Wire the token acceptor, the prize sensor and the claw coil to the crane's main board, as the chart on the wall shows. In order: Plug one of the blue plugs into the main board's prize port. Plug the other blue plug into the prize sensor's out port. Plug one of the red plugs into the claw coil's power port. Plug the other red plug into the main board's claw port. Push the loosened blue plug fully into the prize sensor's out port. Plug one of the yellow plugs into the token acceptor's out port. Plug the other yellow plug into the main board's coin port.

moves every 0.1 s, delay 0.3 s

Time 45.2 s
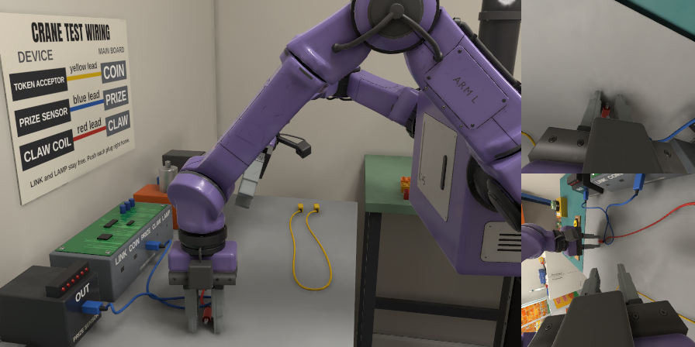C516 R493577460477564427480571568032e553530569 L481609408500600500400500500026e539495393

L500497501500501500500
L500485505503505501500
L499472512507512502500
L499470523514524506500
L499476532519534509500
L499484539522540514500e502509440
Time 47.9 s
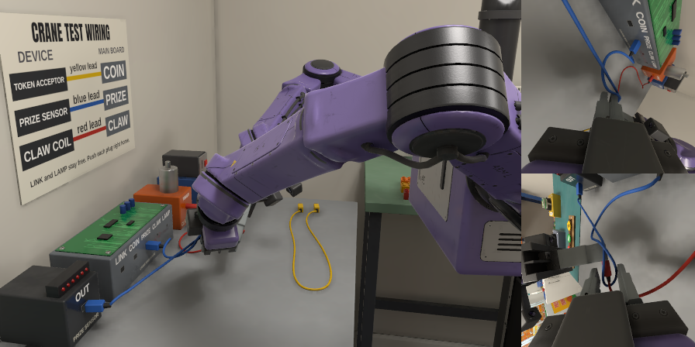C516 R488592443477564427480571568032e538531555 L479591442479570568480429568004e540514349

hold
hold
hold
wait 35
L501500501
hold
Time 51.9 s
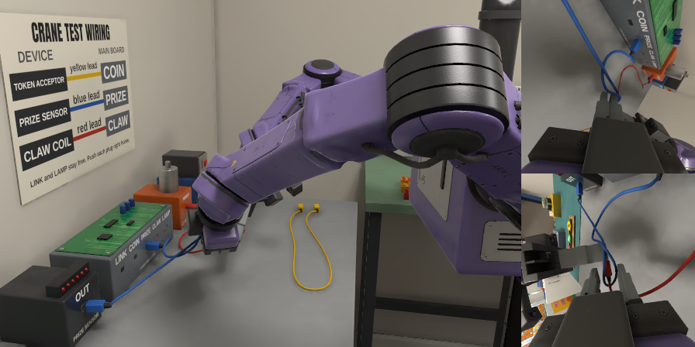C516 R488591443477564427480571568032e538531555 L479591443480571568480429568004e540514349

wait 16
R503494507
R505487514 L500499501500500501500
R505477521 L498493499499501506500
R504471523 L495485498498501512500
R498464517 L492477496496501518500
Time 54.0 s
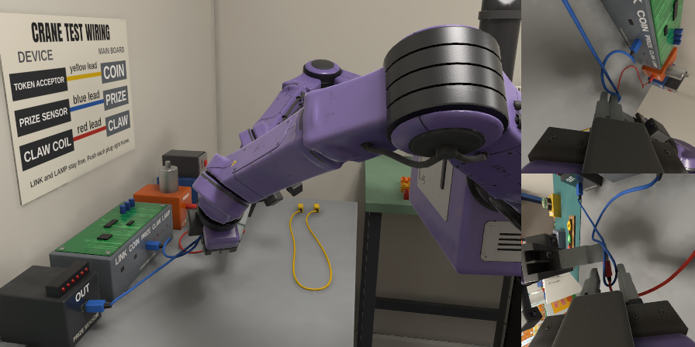C516 R488591444477564427480571568032e539531555 L479591443480571568480429568004e540514349

R491461509 L490473494495500522500
R485459500500499499500 L488471493494500524500
R483460495e495493491 L488471493494500524500
R482461493e493494489 L488471493493500524500
R483464494 L488470493493500524500
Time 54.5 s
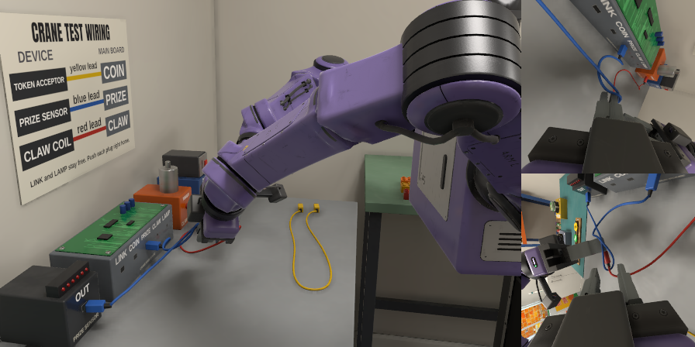C516 R488579451477564427480571568032e545528562 L477585441468569565493429571004e544508350

R486469495 L489469493492500524500
R490476497 L490469494493500523500
R495485498 L491471496493499521500
L493475498495500518500
L497481500496500512500
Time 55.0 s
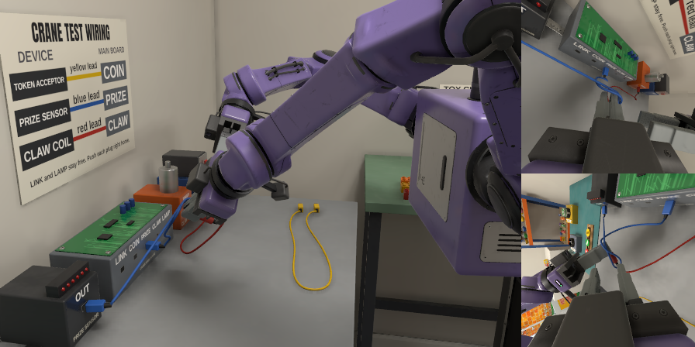C516 R482564449478564427480571568032e543525557 L472574438447561559514437577004e553494359

hold
L502491502500501504500
hold
hold
hold
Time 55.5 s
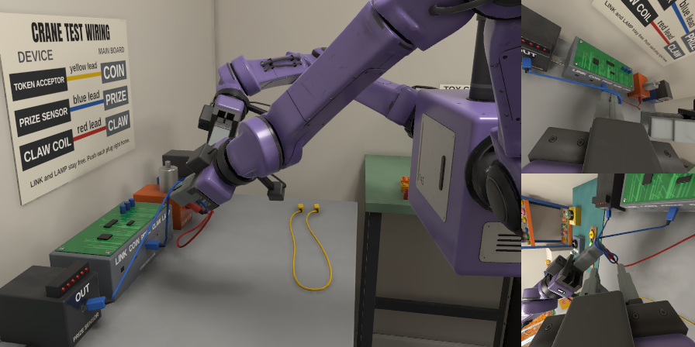C516 R479560448478564427480571568032e542524556 L468566436433552553526450583004e560485370

hold
R503499502
hold
hold
R503498501
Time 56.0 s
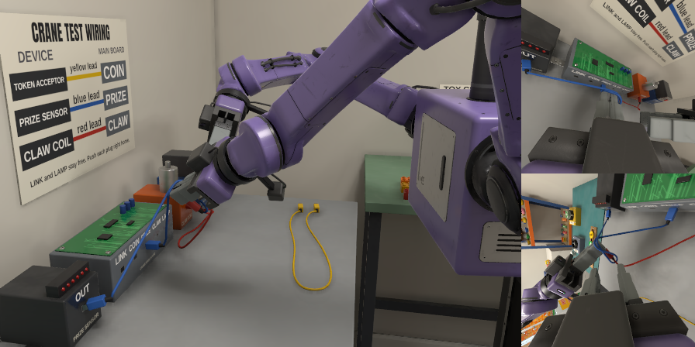C516 R479560448478564427480571568032e542524556 L468566436433551553527450582004e560485370

hold
hold
hold
R502500502 L501498502499499496500
R502501503 L501501502498497489500
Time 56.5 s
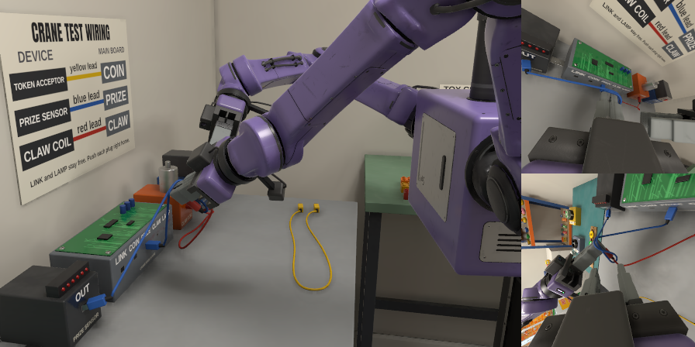C516 R480559449478564427480571568032e543524556 L468565436433551553527450582004e560485370

R502503504 L500504502496495483500
R502503505 L499507501495493480500
R502504505 L498509500494493479500
R501505506 L498510499493492479500e486506506
R501506506 L498510499492492479500
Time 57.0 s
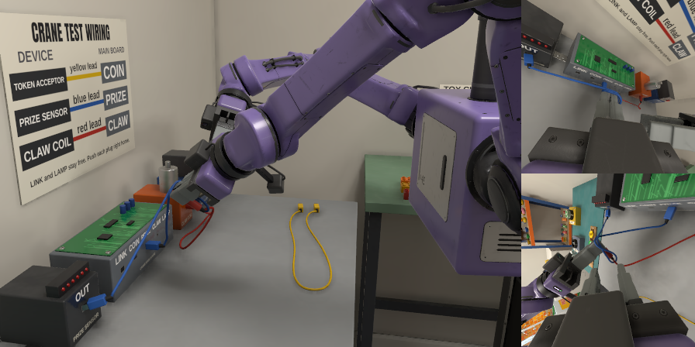C516 R480560449478564427480571568032e543524557 L468566436437559550520450584004e559485369

R501506506 L498509499492491479500
R502505507 L498509499492491480500
R502505507 L499509499491490480500
R501505506 L499509499491490481500
R501505505 L499508499490490481500
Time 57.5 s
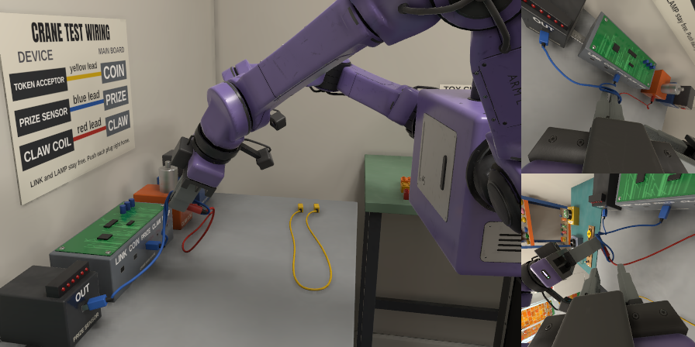C516 R481562452478564427480571568032e544525559 L467570436453580537495456590004e553488372

R501504505 L499508498490490481500
R501504505 L499508498489489482500
R501503505 L499508498489489482500
R501503504 L499507498489489483500
R501502503 L499506498489490485500
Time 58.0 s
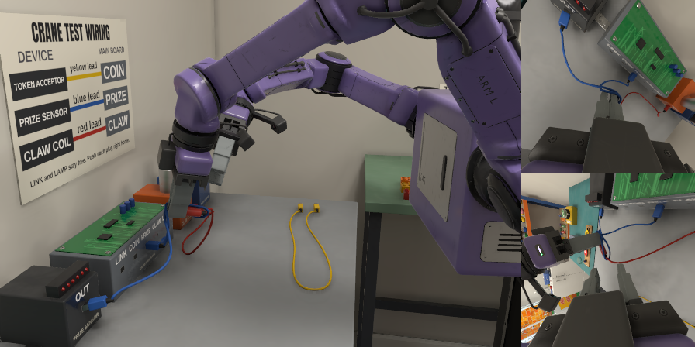C516 R481564454478564427480571568032e545526561 L466574435475595520471473592004e546490383

R501502502 L499505499491492488500
L500503499494495493500
hold
hold
hold
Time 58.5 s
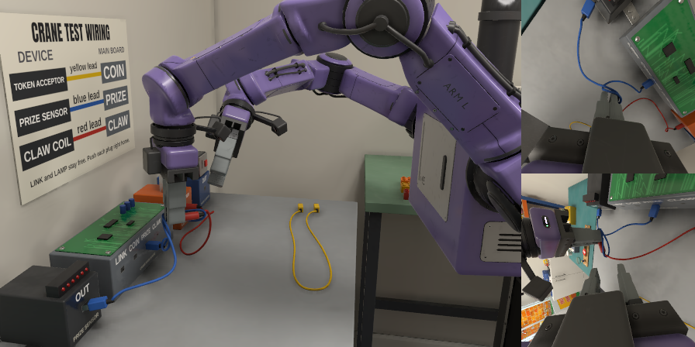C516 R481565456478564427480571568032e546527562 L466577435496600504454495589004e538496395

R500500500
hold
hold
R499500500
R498501499
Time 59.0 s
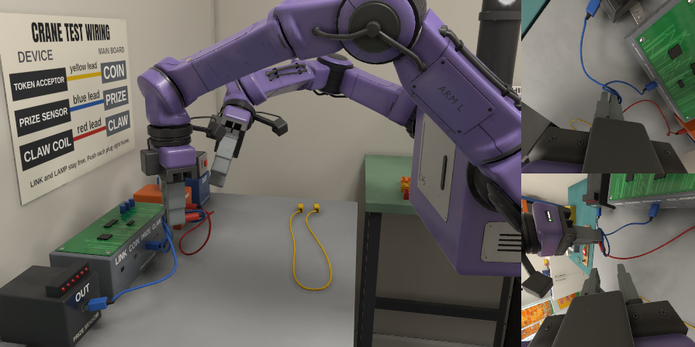C516 R482565456478564427480571568032e546527562 L466577434500600500451500587004e537497397

hold
hold
hold
hold
L500500501509502503500
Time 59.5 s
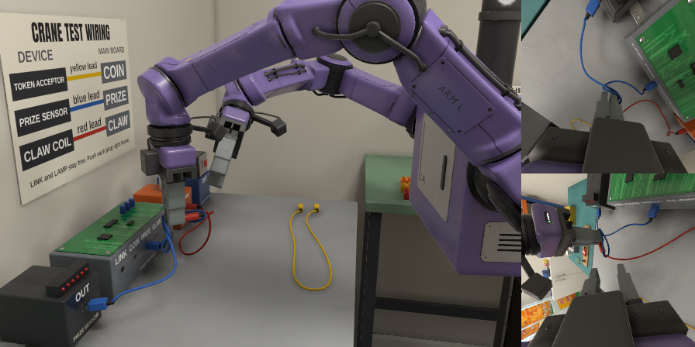C516 R481566456478564427480571568032e546527562 L466577435500600500451500587004e537497397

L499501502518504507500
L499500502529506511500e508495439
R499500497501499499500 L500499502534507514500
R490502490504491493500 L500497503537508516500
R480504482507482485500 L500497504536507517500
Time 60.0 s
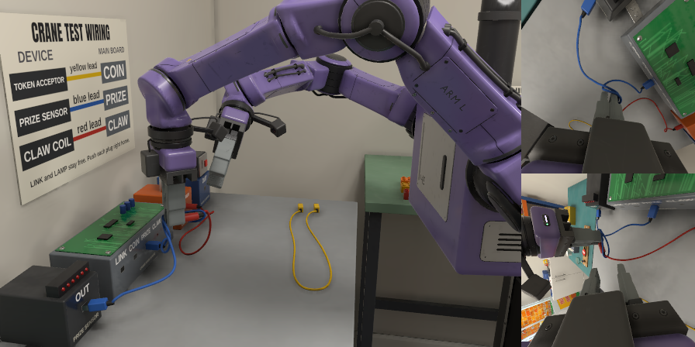C516 R481566456478564427480571568032e546527562 L466577435497600508453491588004e538496392

R475508474507475481500 L499497503530506514500
R475512468505474479500 L499498501524504511500
R483516467503478483500 L499498500516503507500
R494519471501486489500e477521444 L501498500509501504500
R502518478e489516471 L501498501504501502500
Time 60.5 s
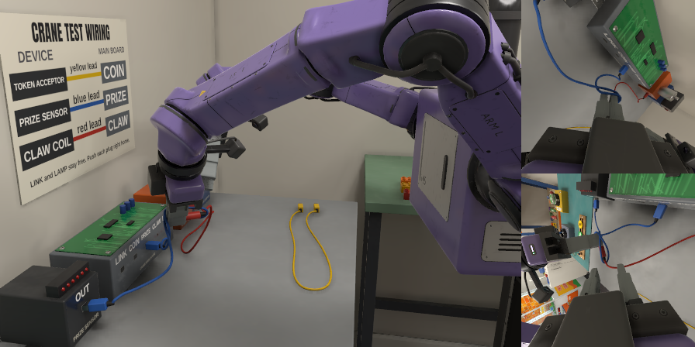C516 R476567452499571429479569569032e536529550 L466577436479581555469442575004e541501362

R504512489
R502505496
hold
hold
hold
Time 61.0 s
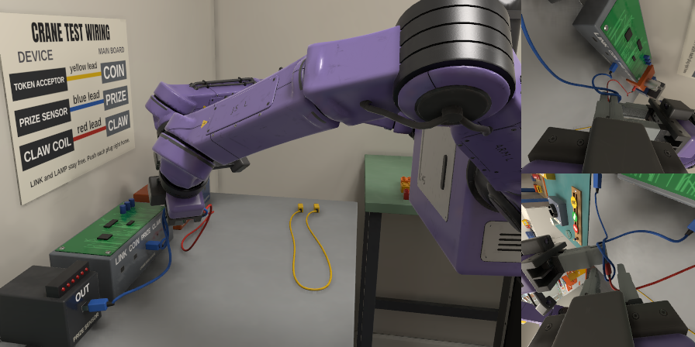C516 R473574440525570434476571566032e526537528 L465576436476571566476429566004e542508353

hold
R500500501500500500468
hold
hold
hold
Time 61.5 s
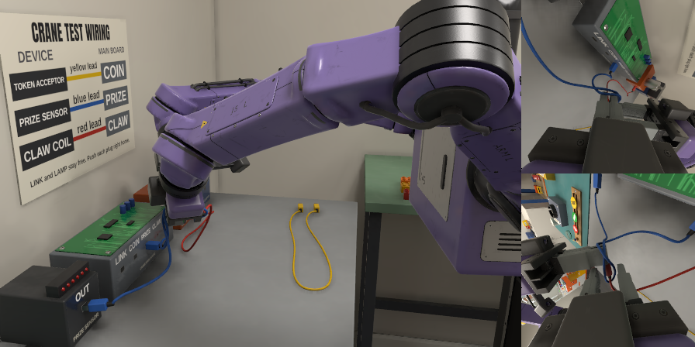C516 R473575439524570433476571566032e526537528 L465576436476571566476429566004e542508353

hold
hold
L501500500
R500500501 L501499497
R499503503 L503497494
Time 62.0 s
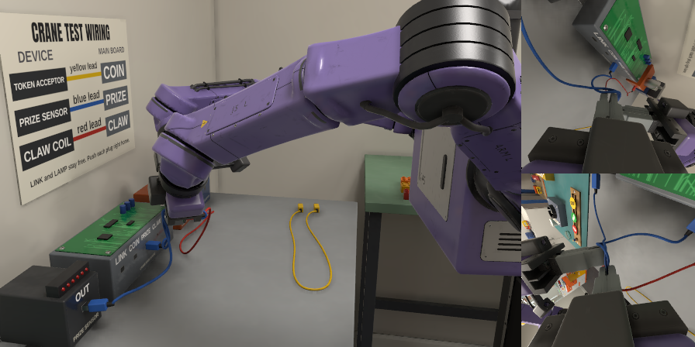C516 R473575440524571434476571567003e526537528 L466576436476571566476429566004e542508352

R498506507 L505497488
R498510509 L508498482
R500513510 L510501478
R501515509 L512504477
R503515508 L512507477e514508481
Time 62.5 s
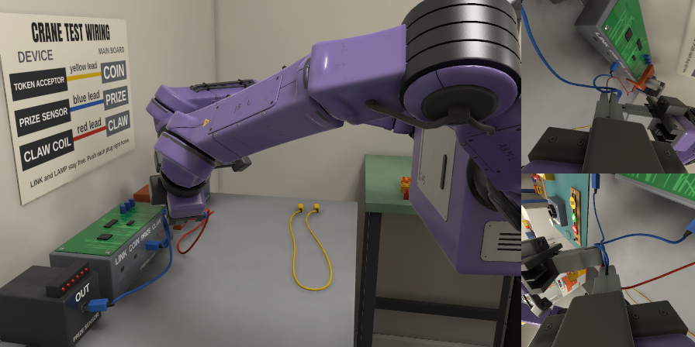C516 R472576441524570433476571566003e526537528 L466575434476571566476429566004e543507351

R503514507 L511508478e513509482
R504513506 L510508480
R503511504 L508507483
R503509504 L507506487
R502507503 L506504490
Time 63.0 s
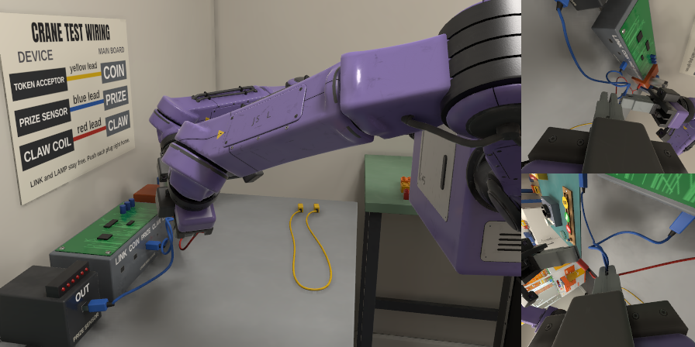C516 R473581444524570433476571566003e526540532 L471577425476571567476429566004e549510343

R502505502
L502501497
hold
hold
hold
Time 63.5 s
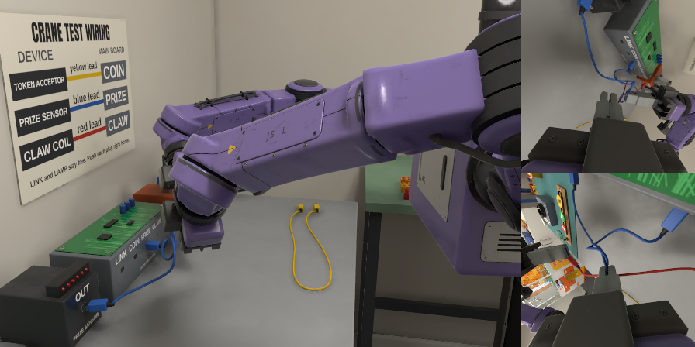C516 R474585446524570433476571566003e527541534 L474579419476571566476429566004e553512339

R500500500500500500529
hold
hold
hold
R500498501500500501500
R499489504498500504500
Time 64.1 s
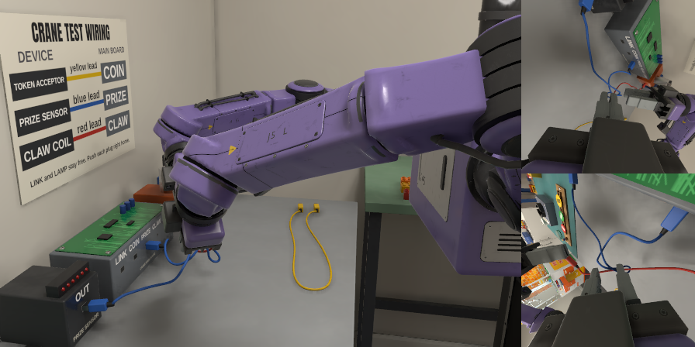C516 R474586446524570433476571566032e527541534 L474580419476571566476429566004e553512339

R500479505495499509500
R507476489489498519500e510497526
R518481466484497530500e511504529
R523490447482497534500e507511520
R522498440484498532500e502511507
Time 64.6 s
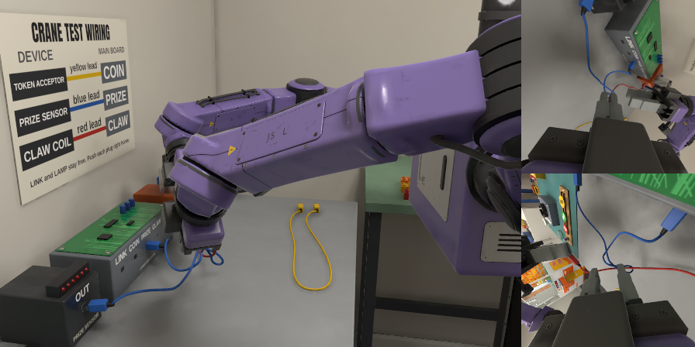C516 R474583447522570432473571565032e528540537 L474580419476571566476429566004e553512339

R514507447489499522500e496512493
R507513459
R502512476
R500507489499500501500
hold
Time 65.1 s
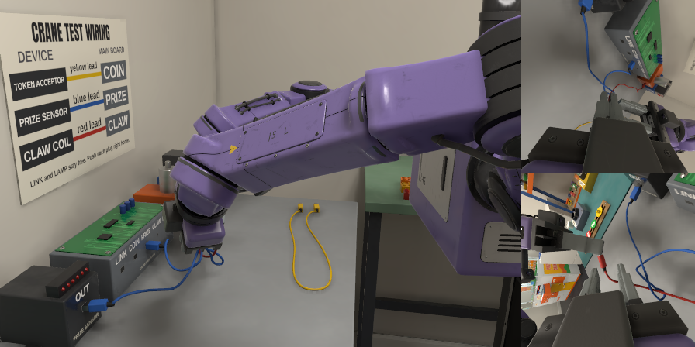C516 R481579428498558418441565548032e530543542 L474580419476571566476429567004e553512339

hold
R500500500
R500501500500501500468
hold
R500500500500500500500
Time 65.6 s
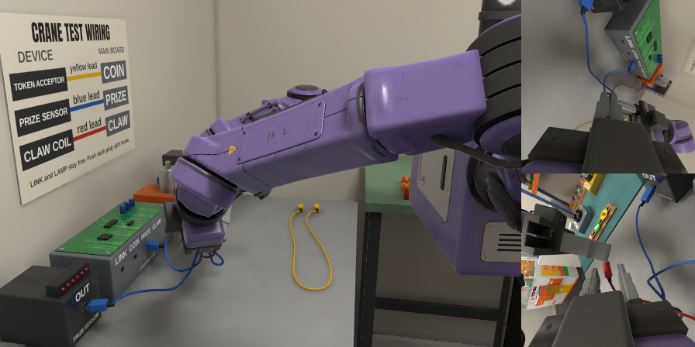C516 R482582422496556417439564546032e528545539 L474580419476571566476429567004e553512339

hold
hold
hold
L501500500500500500525
hold
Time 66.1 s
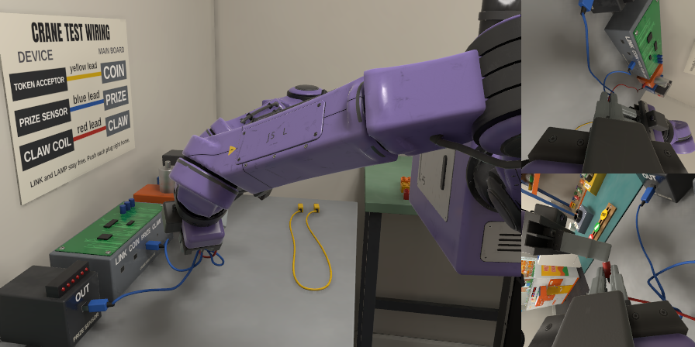C516 R482582422496556417439564546012e528545539 L474580419476571566476429567004e553512339

hold
hold
L501495495
L502487485498501501500
R499500505504503499500 L496484477492503505500
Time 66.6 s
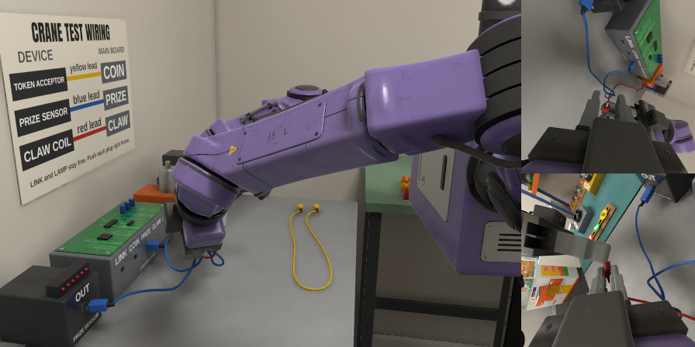C516 R481582422495556417439564547011e528545539 L474580419476571566476429567029e553512339

R495501515512510496500 L482492474481506511500
R490502528521518494500 L468504476471510516500
R485503540528526493500 L458515480464513518500
R482503547532531494500e518425478 L454519483462515518500e470477551
R481503550533535496500e521428469 L453520485462515516500e468482555
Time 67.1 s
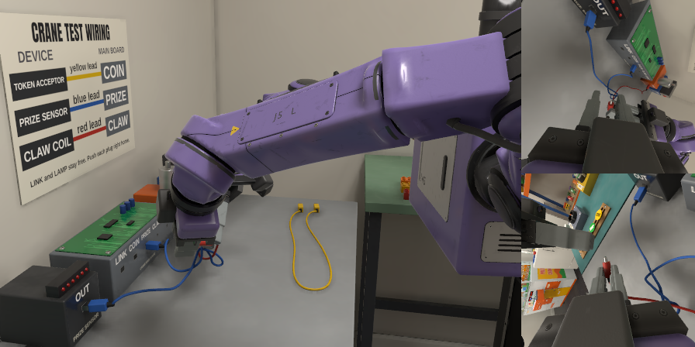C516 R481582424492562422444562555011e528541539 L471576411473577558484437576029e556509339

R481505553533537498500e522438461 L457518486464514514500e470488554
R481511556533537500500e519451454 L463515488469512511500
R480520558530535500500 L473510492477509507500
R479531555526530499500 L485506496487505504500
R479536547520522499500
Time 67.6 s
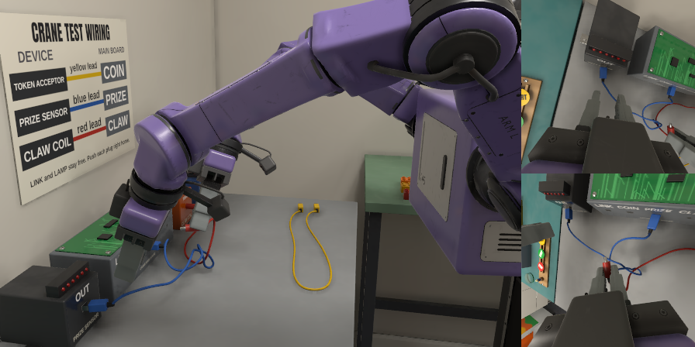C516 R473584444470589466484531594011e535512530 L453584404462590520512484598029e544500359

R481536534512513500500 L498501500
R486529522506505500500
R493518511
hold
hold
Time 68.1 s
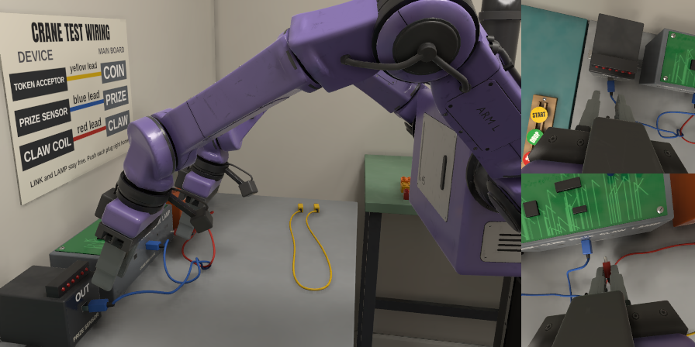C516 R464597465465594506519501598011e537506515 L447586403459591508519500598029e540499368

hold
hold
hold
R496500505
R491499509
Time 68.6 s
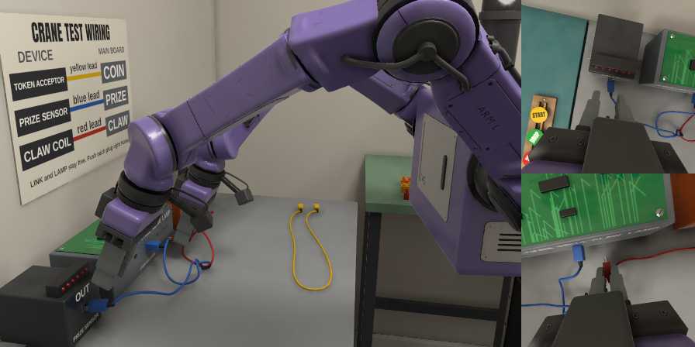C516 R463600466465593507519500598011e535509514 L447586403458591508519500598029e540499369

R488499510
R488499508e496507506
R490500504e496507504
R492500502
R492500501
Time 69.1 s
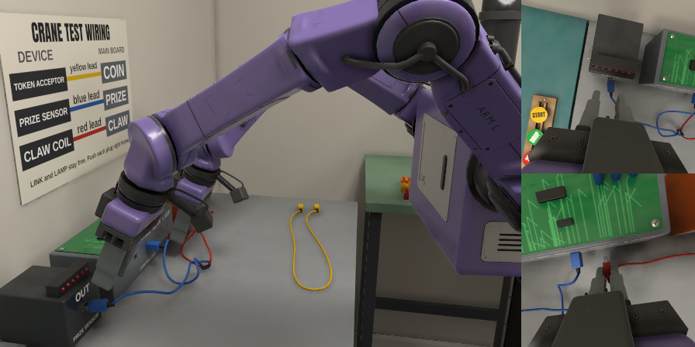C516 R461600468465594507519500598011e535510515 L447586403458591508519500598029e540499369

R493500502
R493500502
R493500501
R493500501
hold
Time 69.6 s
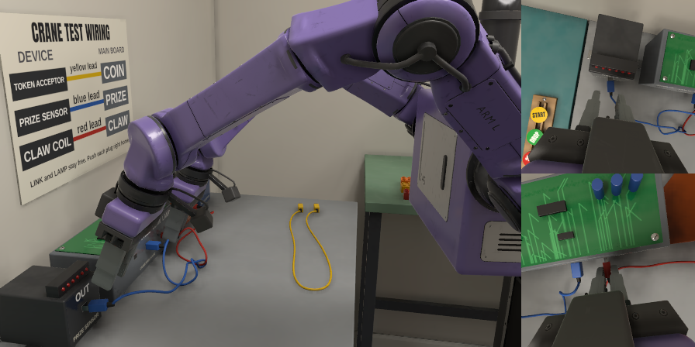C516 R457599470465594507519500598011e533512516 L447586403458591508519500598029e540499369

hold
hold
R494500501
R492500502
R490500502
R490500502
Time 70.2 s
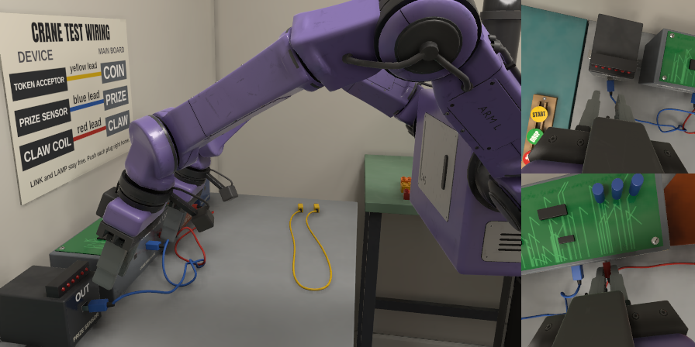C516 R456599470466594507519500598011e533513516 L448586403458591508519500598029e540499369

R490501502
hold
R498500501
R501500500
hold
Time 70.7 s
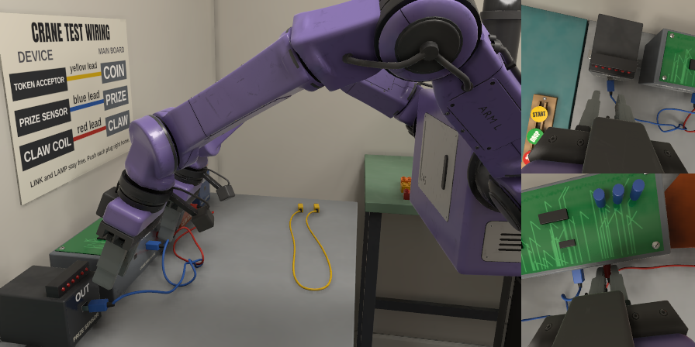C516 R454599470466594507519500598011e532514515 L448585403458591508519500598029e540499369

hold
R501500500
hold
hold
hold
R501500500500500500518
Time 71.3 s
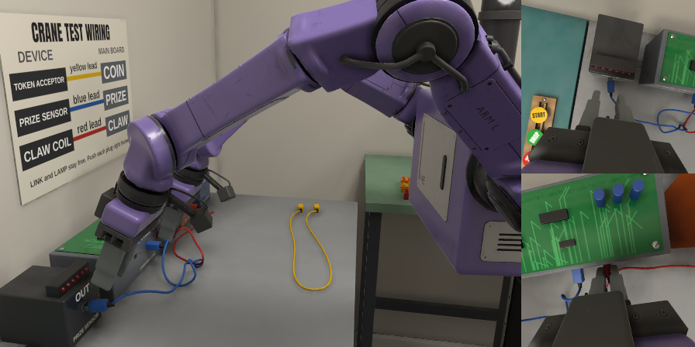C516 R454600470465593507519500598011e532513515 L447586403458591508519500598029e539499369

hold
hold
hold
R501497500
R505483501499500500500
R511469504497499500500e511483517
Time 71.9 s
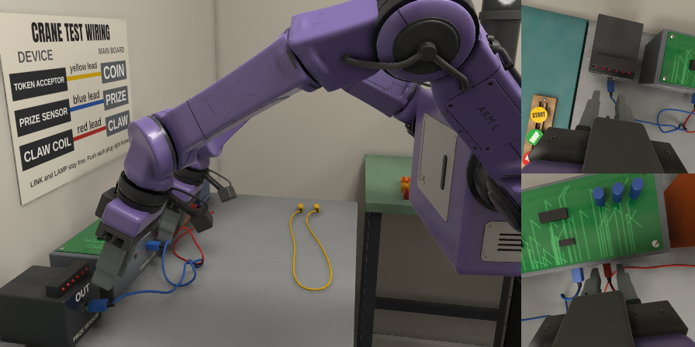C516 R455600470465593507519500598029e533513515 L447586403458591508519500598029e540499369

R520463518491496499500e520478545
R529467534485492498500e527484572
R534475548480489498500e535495593
R536481553477487498500e542511600 L500501502
R537484554476487499500e548527599 L498512503
